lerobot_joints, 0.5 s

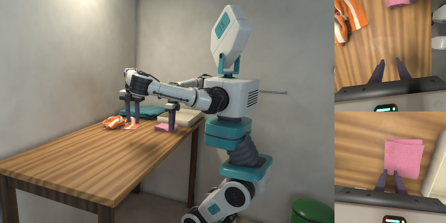R joints 93 20 -95 100 -88 86 67, 420 -34 825, 1 0 -100, 22 -98 0, 24. L joints 109 48 -101 93 -74 89 -33, 494 243 918, 2 -8 -100, -98 -22 0, 41. Torso joints 264. Base. Camera -400 1242 1290, 54 -81 -23, -82 -56 4
{"right_j1.pos": 93.3, "right_j2.pos": 19.6, "right_j3.pos": -94.8, "right_j4.pos": 100.0, "right_j5.pos": -87.9, "right_j6.pos": 85.7, "right_j7.pos": 67.4, "right_grip.pos": 19, "left_j1.pos": 109.0, "left_j2.pos": 47.9, "left_j3.pos": -101.1, "left_j4.pos": 92.7, "left_j5.pos": -74.3, "left_j6.pos": 88.7, "left_j7.pos": -33.4, "left_grip.pos": 32, "t1.pos": 263.9, "forward.pos": 0.0, "left.pos": 0.0, "turn_left.pos": 0.0}

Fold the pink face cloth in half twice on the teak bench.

{"right_j1.pos": 95.0, "right_j2.pos": 19.7, "right_j3.pos": -93.3, "right_j4.pos": 100.0, "right_j5.pos": -85.6, "right_j6.pos": 87.7, "right_j7.pos": 67.3, "right_grip.pos": 19, "left_j1.pos": 109.1, "left_j2.pos": 47.9, "left_j3.pos": -101.0, "left_j4.pos": 92.7, "left_j5.pos": -74.3, "left_j6.pos": 88.8, "left_j7.pos": -33.4, "left_grip.pos": 32, "t1.pos": 263.4, "forward.pos": 0.0, "left.pos": 0.0, "turn_left.pos": 0.0}
